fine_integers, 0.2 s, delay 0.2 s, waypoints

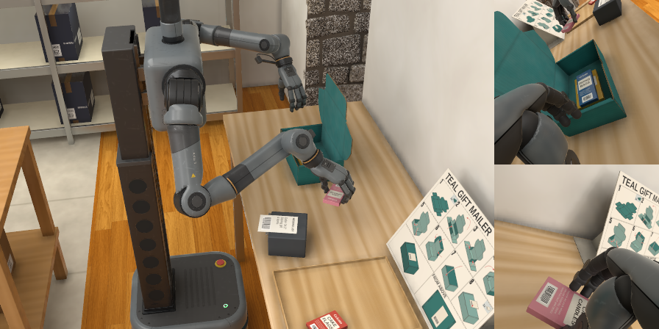R 506 -301 915, 14 11 -98, 83 -55 6, 46, tips 16 14 124, 26 76 125, 6 76 125, -15 76 121. L 449 230 941, 0 2 -100, -36 93 2, 72, tips 17 -2 124, 28 -91 125, 6 -91 125, -17 -91 121. Base. Camera 91 -1681 2021, 8 81 -57, 99 -12 -3
50608,-30113,91522,-27269,-14802,-2760,4606,1610,1350,12385,2616,7580,12483,560,7632,12481,-1521,7621,12090,44926,23005,94138,-5778,30877,249,7193,1664,-234,12376,2757,-9064,12484,560,-9088,12456,-1655,-9112,12105,0,0,0

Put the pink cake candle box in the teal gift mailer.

50451,-24624,91463,-26070,-16604,-2713,3124,1767,3576,12062,2520,6320,12269,560,7072,12363,-1497,7262,12088,44956,23017,94195,-5780,30878,239,7192,1673,-218,12375,2792,-9082,12484,560,-9109,12458,-1693,-9130,12105,28,-2,1
